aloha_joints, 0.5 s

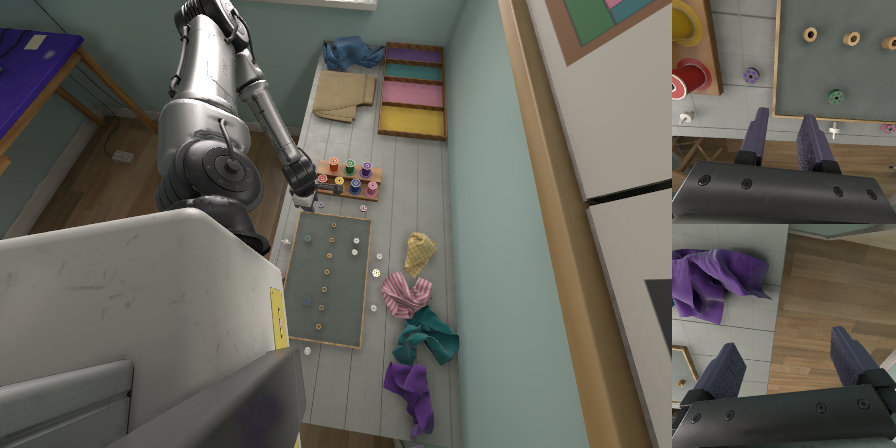R joints 16 69 -52 131 -129 79 -123, 293 -322 149, 0 0 -100, 0 -100 0, 94. L joints 43 93 -111 135 28 -44 44, 155 408 121, 7 -3 -100, -43 -91 0, 34. Torso joints 551. Head 79 69. Camera 171 55 814, 7 35 -93, 98 -20 0
[0.757, 1.623, -1.931, 2.357, 0.488, -0.769, 0.761, 0.36, 0.272, 1.200, -0.911, 2.284, -2.254, 1.386, -2.143, 1.00, 0.551, 1.371, 1.200]

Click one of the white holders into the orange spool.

[0.499, 1.431, -2.119, 2.383, -0.175, -0.897, 1.228, 0.36, 0.273, 1.200, -0.911, 2.284, -2.253, 1.386, -2.144, 1.00, 0.550, 1.371, 1.200]
